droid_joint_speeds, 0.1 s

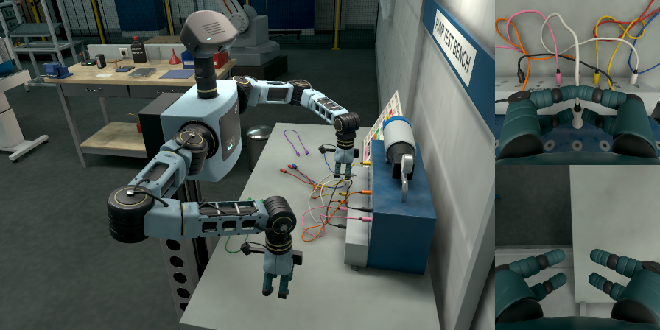R joints 69 98 -79 125 87 -80 -62, 345 -400 184, 0 0 -100, 1 100 0, 29, tips 19 -22 109, 19 23 109, -19 23 109, -19 -23 109. L joints 71 48 -81 103 77 -88 -36, 465 190 148, -1 0 -100, 0 100 0, 0, tips 19 4 108, 19 -5 107, -19 -12 108, -19 12 108. Torso joints 811. Base. Camera 483 -1048 917, -25 83 -50, 96 26 -6

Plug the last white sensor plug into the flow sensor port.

[0.00, 0.02, 0.00, 0.02, 0.00, 0.01, 0.00, 0.74, 0.000, 0.000, 0.000, 0.000, 0.000, 0.000, 0.000, 0.000, 0.000, 0.000, 0.000, 0.000, -0.02, -0.05, 0.01, -0.12, -0.02, 0.02, -0.07, 1.00, 0.000, 0.000, 0.000, 0.000, 0.000, 0.000, 0.000, 0.000, 0.000, 0.000, 0.000, 0.000, 0.000, 0.000, 0.000, 0.00]
